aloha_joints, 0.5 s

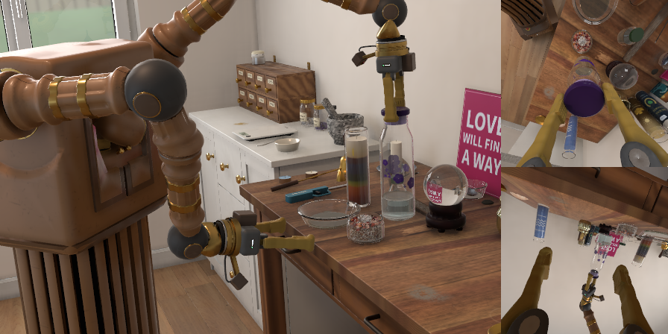R joints 101 -8 22 109 -31 75 -22, 455 77 129, 63 75 -17, -77 64 0, 100. L joints 133 11 -14 66 4 -64 -20, 572 393 302, 4 0 -100, 2 100 0, 56. Torso joints 430. Camera 950 -1051 591, -44 86 -26, 90 43 -8
[2.321, 0.186, -0.238, 1.146, 0.075, -1.108, -0.348, 0.56, 1.762, -0.144, 0.392, 1.900, -0.547, 1.309, -0.390, 1.00, 0.430]

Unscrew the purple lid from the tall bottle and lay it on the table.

[2.419, 0.202, 0.014, 1.326, -0.146, -1.057, -1.101, 0.47, 1.762, -0.144, 0.392, 1.901, -0.547, 1.310, -0.390, 1.00, 0.430]
